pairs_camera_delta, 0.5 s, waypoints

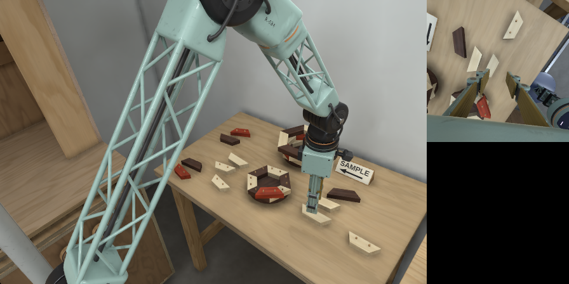R 331 190 1018, 11 79 61, -43 59 -69, 53. Base. Camera 927, -13 -79 -60

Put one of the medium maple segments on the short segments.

position x=+136 y=+98 z=-55 rotation rx=+1.5 ry=+16.2 rz=+11.2 | base forward=+0 left=+0 turn_left=+0.0
